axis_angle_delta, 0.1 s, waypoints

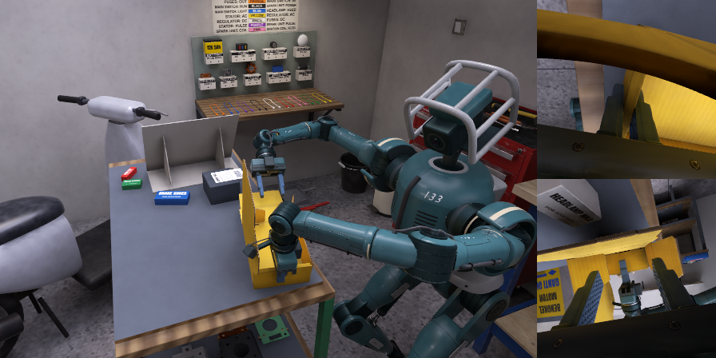R 436 -284 959, 16 84 -53, -98 17 -2, 56. L 532 20 904, -3 -18 -98, -17 -97 18, 8. Base. Camera 822 690 1596, -31 -82 -49, -94 35 1

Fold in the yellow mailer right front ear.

right position: -6.2 0.5 0.0; rotation: 0.14 0.99 -0.08 2.4
left position: 0.0 0.1 -0.7; rotation: 0.14 -0.01 0.99 0.9; gripper: 0.7
base: 0.0 0.0 0.0
